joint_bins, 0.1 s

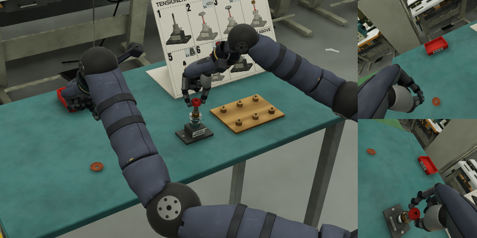R joints 80 4 -47 59 46 -83 16, 701 -1 114, 0 0 -100, 91 42 0, 2, tips 1 35 125, 30 59 126, 7 44 71, -9 41 64, -21 41 57. L joints 89 31 -49 52 61 -82 16, 736 290 183, 1 -18 -98, -100 0 -1, 0, tips 15 -40 124, 17 -51 125, 7 -44 68, -10 -41 61, -22 -40 55. Torso joints 551. Base. Camera -94 804 852, 60 -56 -58, -67 -74 3

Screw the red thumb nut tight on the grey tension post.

128 128 128 128 128 128 128 0 129 127 128 127 128 128 128 128 128 128 128 128 128 128 128 128 128 128 128 128 128 128 1 128 128 128 128 128 128 128 128 128 128 128 128 128 128 128 128 128 128 128
